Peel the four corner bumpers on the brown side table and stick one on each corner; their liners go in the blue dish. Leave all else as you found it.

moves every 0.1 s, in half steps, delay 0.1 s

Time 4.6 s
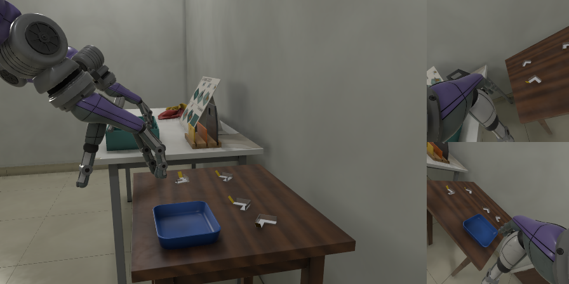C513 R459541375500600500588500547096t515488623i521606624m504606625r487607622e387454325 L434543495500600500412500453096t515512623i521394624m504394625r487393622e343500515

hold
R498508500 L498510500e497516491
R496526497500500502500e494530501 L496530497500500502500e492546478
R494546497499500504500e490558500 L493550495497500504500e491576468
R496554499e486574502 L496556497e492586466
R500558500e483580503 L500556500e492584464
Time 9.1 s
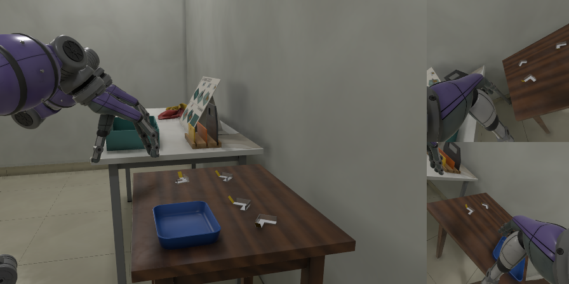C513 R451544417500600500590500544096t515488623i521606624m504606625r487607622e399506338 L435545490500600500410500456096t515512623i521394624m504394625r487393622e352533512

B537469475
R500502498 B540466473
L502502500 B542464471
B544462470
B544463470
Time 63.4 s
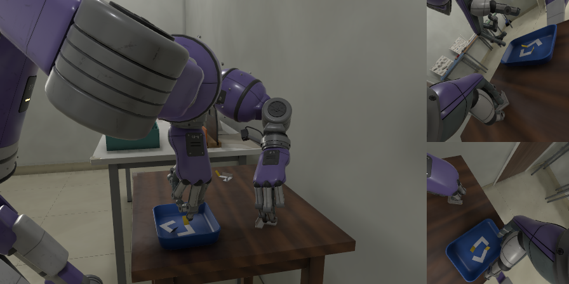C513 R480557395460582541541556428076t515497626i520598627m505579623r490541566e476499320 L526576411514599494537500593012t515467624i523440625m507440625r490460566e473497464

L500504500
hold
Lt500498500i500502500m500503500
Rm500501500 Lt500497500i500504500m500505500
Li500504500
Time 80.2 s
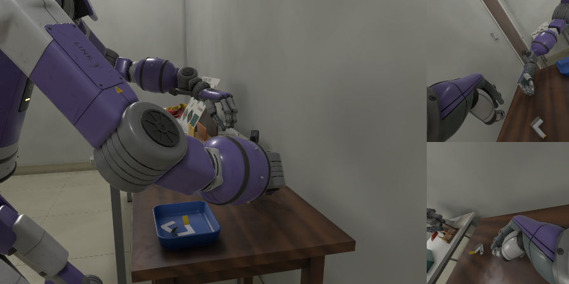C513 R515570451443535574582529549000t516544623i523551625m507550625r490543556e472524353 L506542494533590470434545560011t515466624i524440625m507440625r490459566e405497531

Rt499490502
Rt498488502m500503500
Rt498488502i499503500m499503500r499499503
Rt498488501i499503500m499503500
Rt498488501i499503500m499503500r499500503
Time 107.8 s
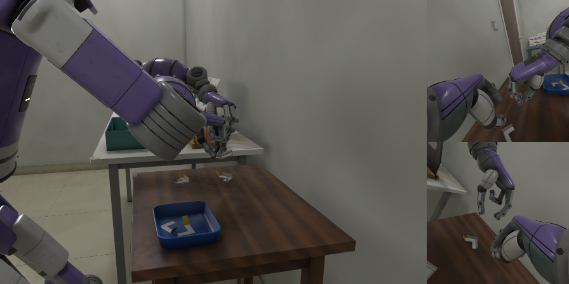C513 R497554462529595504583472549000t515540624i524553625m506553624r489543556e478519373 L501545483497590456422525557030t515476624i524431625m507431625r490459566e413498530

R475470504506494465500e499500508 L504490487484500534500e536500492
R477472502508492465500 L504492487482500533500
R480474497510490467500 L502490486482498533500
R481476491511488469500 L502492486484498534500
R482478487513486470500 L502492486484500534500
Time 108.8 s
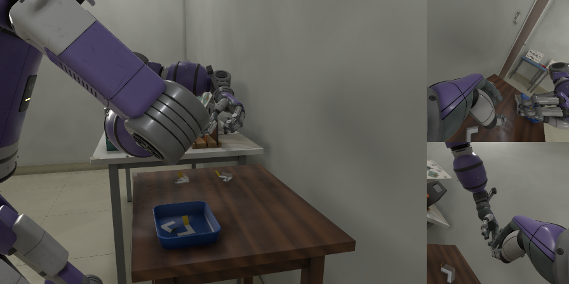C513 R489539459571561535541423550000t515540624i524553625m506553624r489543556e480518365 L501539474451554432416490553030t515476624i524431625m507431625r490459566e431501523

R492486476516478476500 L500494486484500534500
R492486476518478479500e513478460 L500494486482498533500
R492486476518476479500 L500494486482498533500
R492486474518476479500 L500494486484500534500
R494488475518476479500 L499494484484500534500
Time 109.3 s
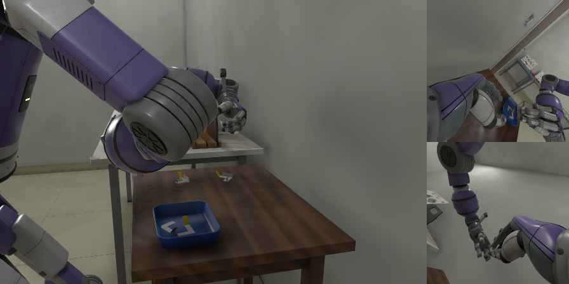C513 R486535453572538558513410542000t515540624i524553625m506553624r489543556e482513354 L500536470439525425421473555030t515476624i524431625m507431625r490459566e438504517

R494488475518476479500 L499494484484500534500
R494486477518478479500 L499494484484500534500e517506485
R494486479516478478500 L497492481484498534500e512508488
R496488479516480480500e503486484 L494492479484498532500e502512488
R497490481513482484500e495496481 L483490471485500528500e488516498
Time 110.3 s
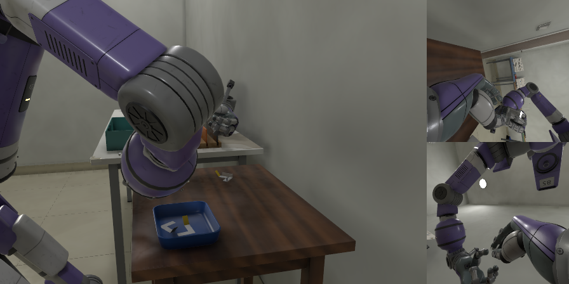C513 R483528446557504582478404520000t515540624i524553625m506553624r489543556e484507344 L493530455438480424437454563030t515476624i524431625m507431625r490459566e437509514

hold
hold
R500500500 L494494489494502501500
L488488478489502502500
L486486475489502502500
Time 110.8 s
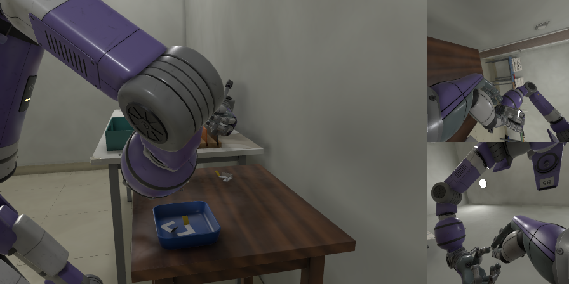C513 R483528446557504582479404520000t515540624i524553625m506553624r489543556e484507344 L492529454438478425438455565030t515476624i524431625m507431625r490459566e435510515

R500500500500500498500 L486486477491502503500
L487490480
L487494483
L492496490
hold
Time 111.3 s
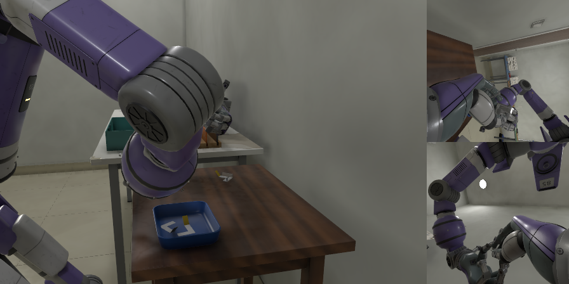C513 R483528446557504582478405520000t515540624i524553625m506553624r489543556e484507344 L488526448438473427439458567030t515476624i524431625m507431625r490459566e433512515

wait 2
L502500500t500496500i500505500m500505500
hold
L502502500t500496500i500505500m500506500
Lt500497500i500505500m500506500
Lt500497500i500505500m500506499
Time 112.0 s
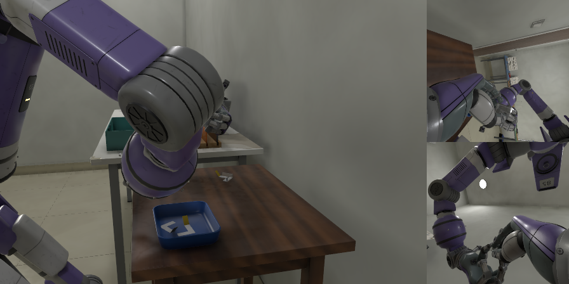C513 R483528446557504582478405520000t515540624i524553625m506553624r489543556e484507344 L489526448438473427439458567022t515472624i524436625m507436626r490459566e433512515

Lt500497500i500505500m500503499
Lt500499500i499501500
Lt501493498i499503498m499504498r500500499
Lt501491497i499504498m499505498r500500497
hold
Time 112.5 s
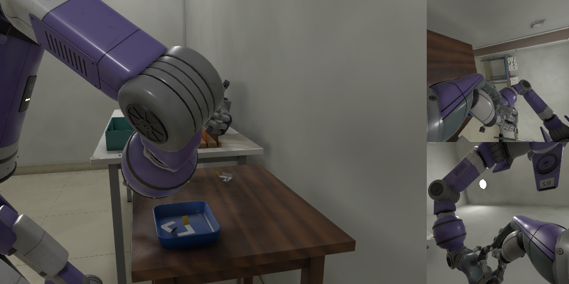C513 R483528446557504582478405520000t515540624i524553625m506554625r489543556e484507344 L489526448438473427439458567017t515470624i524439626m507439625r490459565e433512515

Lt500492498i499505499m500506498r500500497
Lr500500497
Rt501509497i499494498m500495498 Lt500492498i499506498m500506498
Rt500503499i500498499m500498499 Lt500491498r500500497
Rt500499500i500501500m500501500
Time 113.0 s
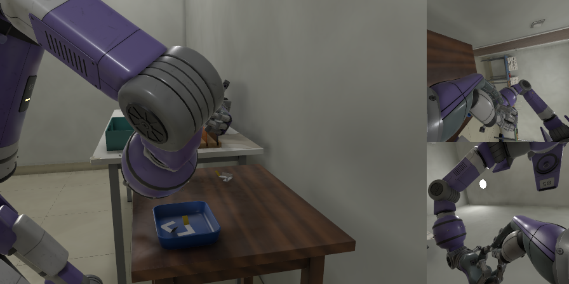C513 R483528446557504582478405520000t515540624i524553625m507554625r489543556e484507344 L489526448438473427439458567014t515469624i524440625m506440625r490459561e433512515

Rt500499500i500502500 Lt501490498i499505499r500499497
Rt500498500i500502500m500502500 Lm500506498
Rt500498500i500503500m500502500 Lt501490497r500499498
Rt500497500i500503500m500503500 Lt501490497r500499499
Ri500504500r500499502
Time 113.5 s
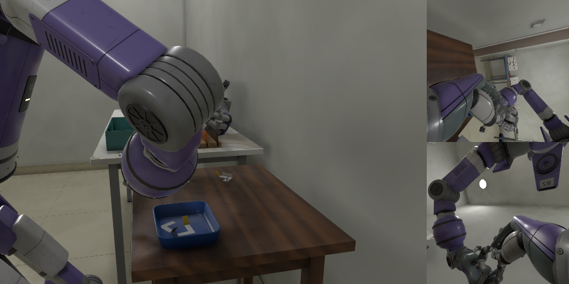C513 R483528446557504582478405520004t515537624i524556625m507557625r489543556e484507344 L489526448438473427439458567014t515469624i524440625m507440626r490458557e433512515

Rt500498500m500502500r500499505 Li498506498r500499499
Rt500498500
Rr501499505
Rr501499504
R498500498
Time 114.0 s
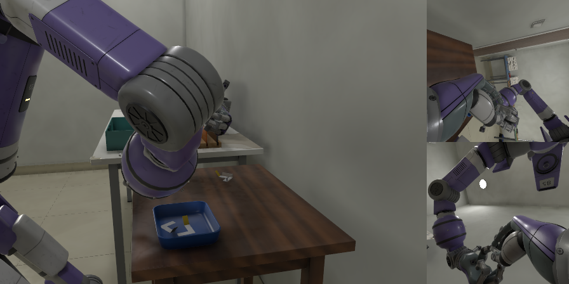C513 R483528446557504582478405520010t515534624i524559625m507559625r489542561e484507344 L489526448438473427439458567014t515469624i523440625m507440626r490457556e433512515

R492498486
R484498475r500500501
R479498470r500499502e483506469
R480500472e478510464
R489500482e484508475
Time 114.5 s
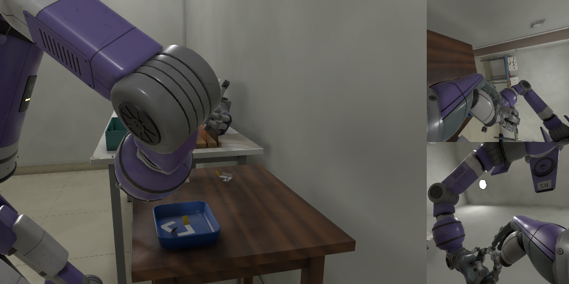C513 R480528441557504582478405520010t515534624i524560625m507559625r490541564e482507340 L489526448438473427439458567014t515469624i523440625m507440626r490457556e433512515

hold
hold
hold
R496500487499502504500 L513504517
R494502475499506508500 L527512533502500500500
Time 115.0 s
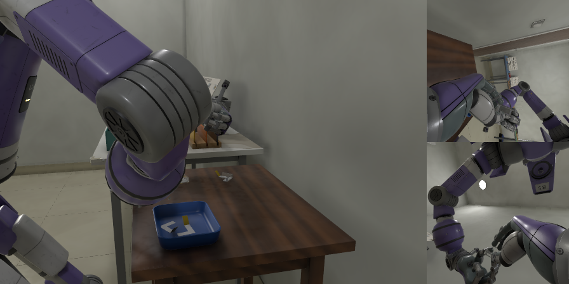C513 R479528439557504582478404520010t515534624i524560625m507559625r490540566e480508336 L489526449438473427439458567014t515469624i523440625m507440626r490457556e433512515

R505508472498512514500 L535516545512494500500
R517512474497516520500 L534520551522488500500
R525514474494518523500 L532520552531486499500e504466523
R527514474494520525500 L528520549535484500500e500464526
R527514474494522525500 L529518546533484500500e496468522
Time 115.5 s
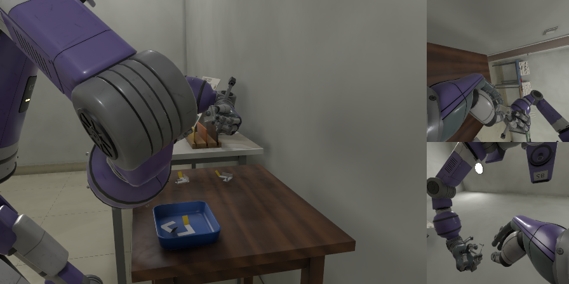C513 R482531431565517574497403525010t515534624i524560625m507559625r490540566e477509330 L498531461444487418434447553014t515469624i523440625m507440626r490457556e436507516

R529514475494522525500 L527518545533484500500
R529514475494522525500 L527518545535484500500
R529512475496522526500 L529518546535484500500
R531512473496522526500 L529518546535484500500
R531514475494520525500e498492489 L527518543533484500500
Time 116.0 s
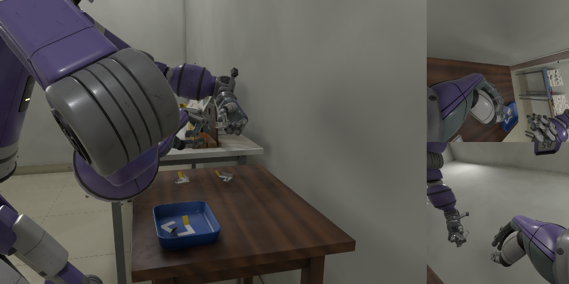C513 R490535424572537558525407528010t515534624i524560625m507559625r490540566e473508325 L506537473457513411428435525014t515469624i523440625m507440626r490457556e436500521

R531514475494520525500e499492492 L527518543533484500500
R529514475494522525500e499494492 L527518543533484500500
R531512475494522525500 L527518543535484500500
R531512475494522525500 L527518543535484500500
R531514473494522525500 L527518541535484500500
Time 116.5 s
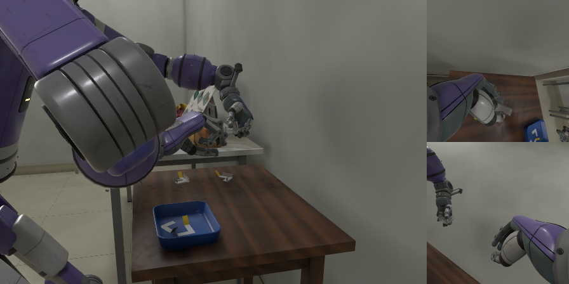C513 R499540416571557542551418526010t515534624i524560625m507559625r490540566e473506322 L513543485470541414427432493014t515469624i523440625m507440626r490457556e436494524

R531514473494522525500 L527518541535484500500
R533514475494520525500 L527518541533484500500
R533514475494520525500 L529518542533484500500t501489497i499506498m499507497
R533512475494522525500e512486502 L528520539535484500500t501488497
R533512475494522525500e513484504 L528518539535484500500
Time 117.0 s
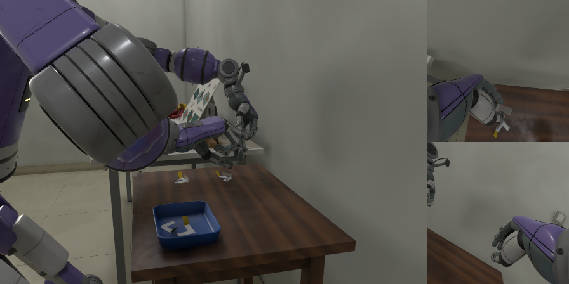C513 R507545409561575525573434517010t515534624i524560625m507559625r490540566e473504321 L521549497482565426431439462014t515468624i523440625m506440626r490457556e438490524

R531514475494520525500e511486504 L528518539533484500500
R533516473494522525500e512488502 L527520541535484500500
R533516473494522525500e513488504 L530522540535484500500
R535514476494522525500 L530522540535484500500
R535514476494522525500 L530524540535484500500e532494479
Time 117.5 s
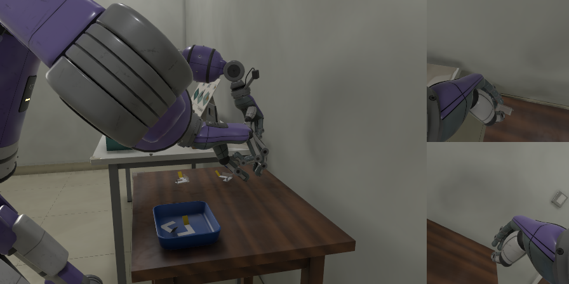C513 R515549401545589510589454504010t515534624i524560625m507559625r490540566e476501322 L529555508491585448438454436013t515468624i524440625m506440626r490457556e443487522

R533514475496520526500 L528528539533484500500e533496475
R533514475496520526500 L528538537533486500500
R530514477494518523500 L523548530529488499500
R526510480495514519500 L513556518518492499500
R517508487496512513500 L503552507
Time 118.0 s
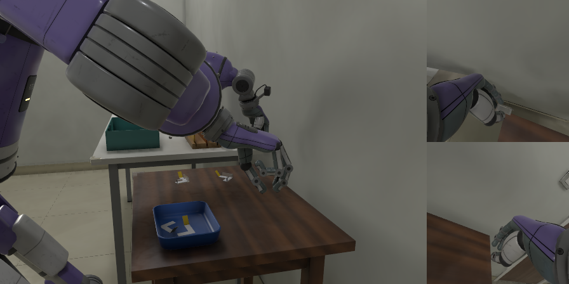C513 R523553394525597499596475489010t515534624i524560625m507559625r490540566e479497323 L537565519496596472447475419013t515468624i524440625m506441626r490457556e452488514

R510504492 L500534500
R503502496500502502500 L500512500
hold
hold
hold
hold
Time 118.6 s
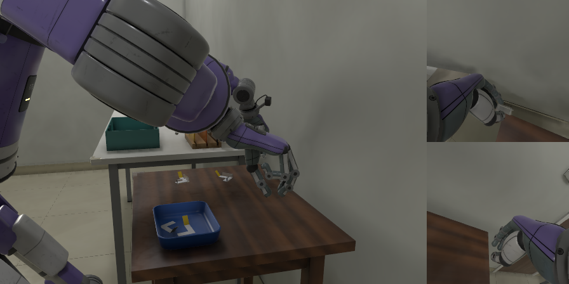C513 R524554393520598497597480485010t515534624i524560625m507559625r490540566e480497324 L537571519497596473448476418013t515468624i524440625m506441626r490457556e454492511

hold
L500514498
L498526498
L497532495
L497528493
L493518491t500489497
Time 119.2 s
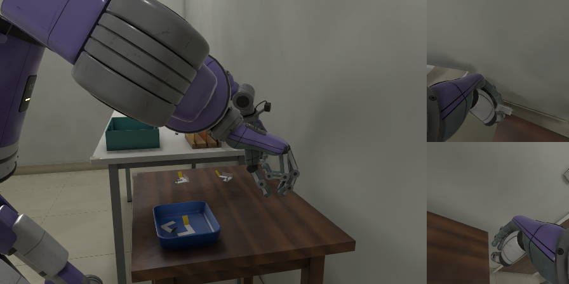C513 R524554393520598497597480486010t515534624i524560625m507559625r490540566e480497324 L536576518497596473448475418013t515468624i524440625m506441626r490457556e455494509

L492508486
L491502484
L490502486
L492502486
Lt500491497i499508498m500509496
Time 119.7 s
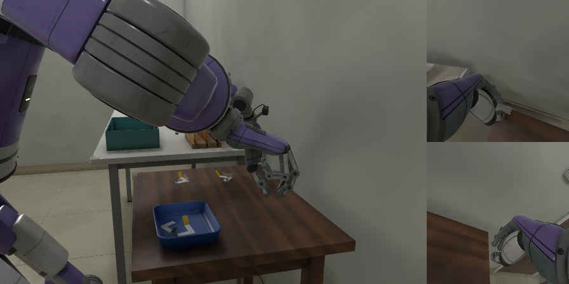C513 R524554393520598497597480486010t515534624i524560625m507559625r490540566e480497324 L534578516497597474448476418013t514467624i524439626m506439626r490457556e453495510

hold
R500498500
Lt500494498i499507498m500508497
L498504489t500498499i499502499m500503499
L496504487t500501500i500499500m500499500
Lt500501500i500499500m500499500
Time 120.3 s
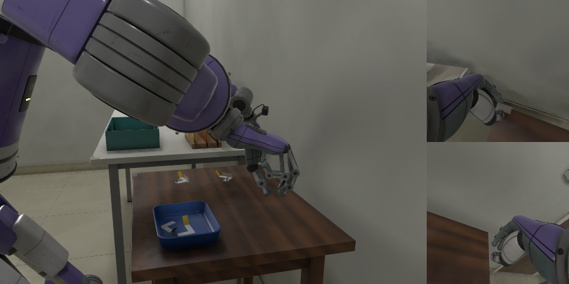C513 R525554393520598497597480486010t515534624i524560625m507559625r490540566e480497324 L534578516497597474448476418014t515466623i525438626m506438626r490457556e453495510

L497502491t500503501i500499500m500499500
L502498498t500503500i499499499m500499499
L507494505t500503500i499499499m500498499
L513494517
L516498525i500498500m500498500r500500501
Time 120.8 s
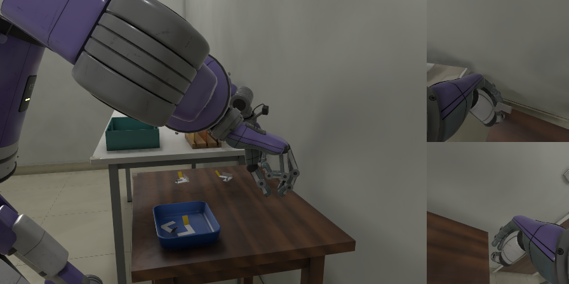C513 R524554393520598497597480485010t515534624i524560625m507559625r490540566e480497324 L534577516497596474448476418020t514469624i524434626m505434626r490457556e453495510

L513502520t500502501i500499500m501500500r500501505
L508504512i500501500
L503510505r500501505
L502518502t501501500m500501500r500501505
L498522500
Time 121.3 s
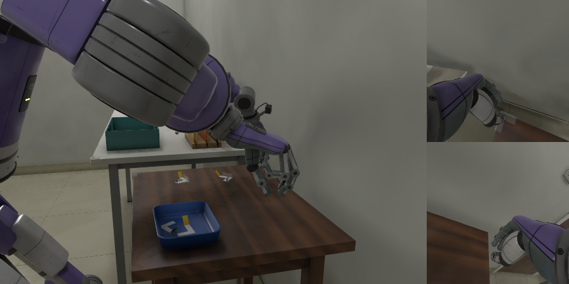C513 R524554393520598497597480486010t515534624i524560625m507559625r490540566e480497324 L537577520497596473448476418025t514473625i524434625m506433626r490458561e456496506

L496524499r500501503
L496524499
L496524497t502497500
Lt503496500
Lt503495500
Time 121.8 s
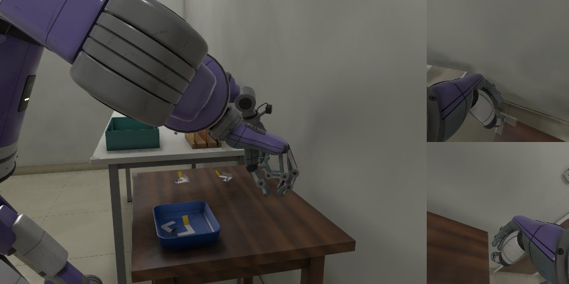C513 R524554393520598497597480485010t515534624i524560625m507559625r490540566e480497324 L538578520497596472448475418026t514475624i524434625m506434626r490460565e457496505

hold
Lt503494500
hold
L496522497t504494500
L496514497t504493500
L496504497
L498486500
L500466500t504495499e491474527
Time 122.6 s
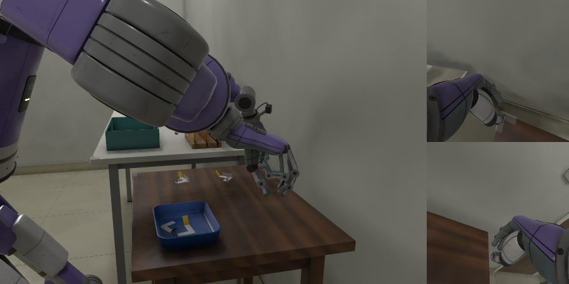C513 R524554393520598497597480486010t515534624i524560625m507559625r490540566e480497324 L537577520496596473448475418022t516471625i524434625m506434626r490460565e457496506

L500450500t500501500
L498450500t498504500r500500501
L500470500
R500502500 L500490500t498503500
hold
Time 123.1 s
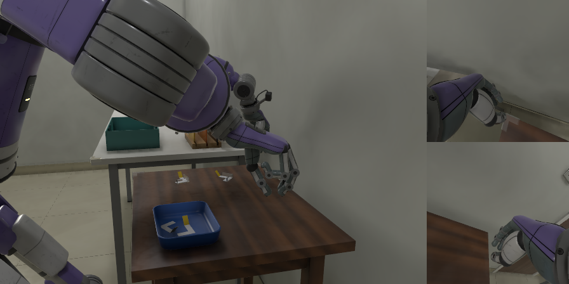C513 R524554393520598497597480486010t515534624i524560625m507559625r490540566e480497324 L537568520497596474448476418023t516472624i524434625m506434626r490460566e454490512

hold
L500500500
Lt499504501i499494502m500504497
Lt499516502i497481502m499516485
Lt500529501i494469500m499523466
Lt500533498i495469497m500517457
Lt501525496i494479496
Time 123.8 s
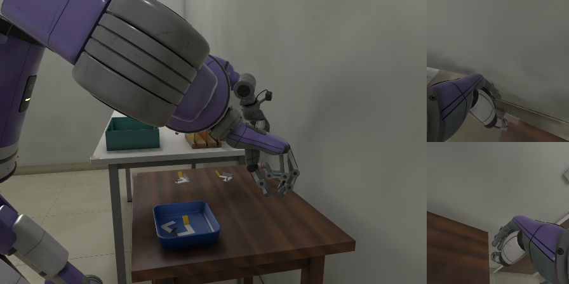C513 R524554393520598497597480486010t515534624i524560625m507559625r490540566e480497324 L537567520497596473448476418040t514488627i521415628m505451609r490460566e454490512

Lm501501486
Lm501500495
Lm500499496
hold
hold
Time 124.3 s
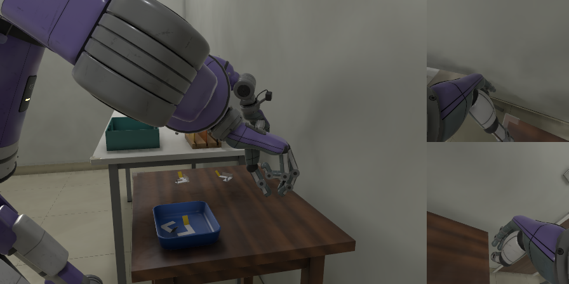C513 R524554393520598497597480486010t515534624i524560625m507559625r490540566e480497324 L537567520497596473448476418072t515512623i515395624m506457576r490460566e454490512

R498500514500494502500i499501500m500501500 L495488495502504498500t500490501i500504501
R495500530500486502500 L490478490505510497500t500484502i500509502
R492498543500480502500e513498518 L480478484509518493500t500483501i500511501
R489498553500476502500e516496523 L472486475512526490500t500486500i500513500
R487498561500474502500 L467490470512530488500t500488500i500511500
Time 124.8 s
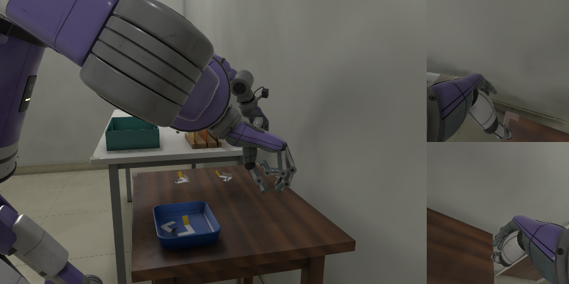C513 R524554398519598498598481494011t515534624i523560625m507560625r490540566e482497326 L535564518498597478442480421054t515498624i515403626m506456574r490460566e450488517

R489498565497470504500 L465492470512532488500t500488500i500512500
R489498565497470504500 L465494470512532488500t500488500i500513500
R488498567499470504500e519496532 L465494470514534488500t500490500i500512500
R486500567499470504500e519494534 L465494470514534490500t500491500i500512500
R488500567499468504500e517496533 L464496471512532490500t500492500i500512500
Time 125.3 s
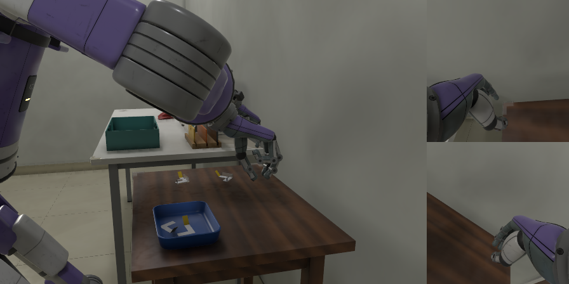C513 R520554416516599501597484521011t515534624i523560625m507560625r490540566e486497335 L526562510504599490420498441025t515480624i515423625m506456574r490460566e438486526

R488502569499468504500e516498535 L465498470512532488500t500491500i500512500
R488502567500470502500e516498537 L463500469514532488500t500490500i500511500
R488504567500470502500e514498539 L465500470514532488500t500497500i500506500
R488508567499468504500e513498541 L464504471512534488500t500497500i500504500
R488510569499468504500e513496543 L464506471512534488500t500498499i501504499
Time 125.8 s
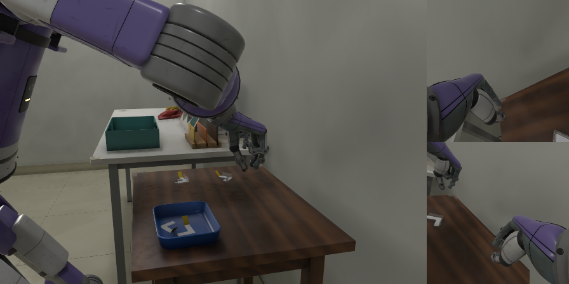C513 R517554434513599504587487547011t515534624i523560625m507560625r490540566e491496345 L517561503514599501406513468005t515468624i516440626m506456574r490460566e428486530

R488510567499470504500e511496544 L464508471512532488500t500493498i501508498m500500498r500500499
R488512567501470504500e508496546 L465508470512532488500t500499500i500501500m501500500r499500500
R488514567501470504500 L463512469514532488500t500497499i500503499m500500499r500500499
R488516567500470502500 L464514471514532488500t500502501i500496501m500500501r500500501
R488516567500470502500 L464514471512532488500t500500501i500497501
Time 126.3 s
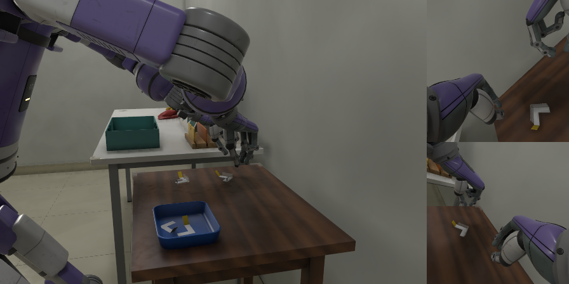C513 R513557452507600506570490570011t515534624i523560625m507560625r490540566e493495358 L508563495526596508403526500000t515464624i516445625m507456574r490460566e419487533

R488518567499470504500 L464514473512532488500
R488516567499470504500e504488562 L464514471514532488500
R489516565499472504500e501484563 L464514471514532488500
R490514555500474502500e498488557 L468512476512530488500
R492512545500478502500e496492546 L473512479510524490500
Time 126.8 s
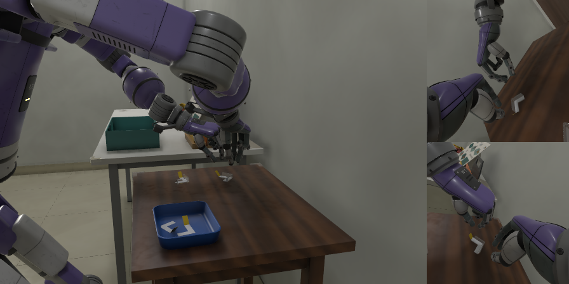C513 R510562470502600506549493587011t515534624i523560625m507560625r490540566e494493374 L499566487539591510412535532000t515464625i516442626m506456574r490460566e412489533

R494508535500484502500e495494538 L480510484507518493500
R497504520e496496522 L490504490503512496500
hold
R500500500 L500500500500500500500
hold
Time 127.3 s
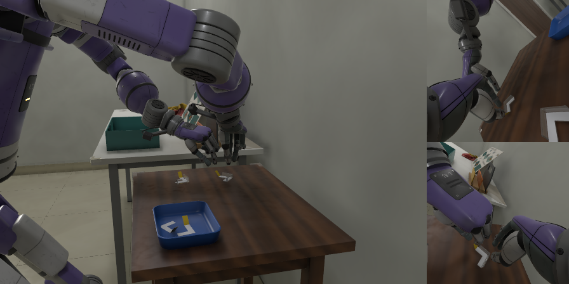C513 R509564478501600506538494592011t515534624i523560625m507560625r490540566e493492382 L494568484546588509420537546000t515464625i516442626m506456574r490460566e409490534

R500500500
hold
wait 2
R500522500 L505514505
R500542502 L513528508
R500546502 L515534507
